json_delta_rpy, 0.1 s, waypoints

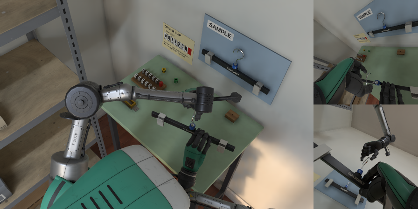R 503 -19 169, 100 3 3, -3 6 100, 18, tips 14 21 124, 20 55 127, 4 54 126, -13 54 122, -28 49 109. L 508 13 279, -1 0 -100, -81 -58 1, 22, tips 15 -21 124, 15 -74 126, 6 -44 74, -10 -40 66, -22 -39 59. Base. Camera -115 -176 1144, 54 29 -79, 48 -88 0

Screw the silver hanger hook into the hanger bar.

{"right": {"position": {"x": 0.8, "y": -0.1, "z": -0.2}, "rotation": {"roll": -0.5, "pitch": -0.2, "yaw": 0.5}, "grip": 0.04, "thumb": {"thumb_x": 0.4, "thumb_y": 29.0, "thumb_z": -9.0}, "index": {"index_x": -0.7, "index_y": -17.3, "index_z": -7.1}, "middle": {"middle_x": 0.4, "middle_y": -5.8, "middle_z": -2.7}, "ring": {"ring_x": 0.5, "ring_y": -3.0, "ring_z": -1.2}, "little": {"little_x": 0.6, "little_y": -0.9, "little_z": -0.4}}, "left": {"position": {"x": 0.4, "y": -0.3, "z": 0.6}, "rotation": {"roll": 0.6, "pitch": -0.4, "yaw": 31.5}, "grip": 0.09, "thumb": {"thumb_x": 0.0, "thumb_y": -10.0, "thumb_z": 0.0}, "index": {"index_x": 0.0, "index_y": 12.0, "index_z": 0.0}, "middle": {"middle_x": 0.8, "middle_y": -0.2, "middle_z": -1.0}, "ring": {"ring_x": 0.1, "ring_y": -0.3, "ring_z": 0.5}, "little": {"little_x": 0.2, "little_y": 0.3, "little_z": 0.0}}, "base": {"forward": 0.1, "left": -0.1, "turn_left": 0.0}}
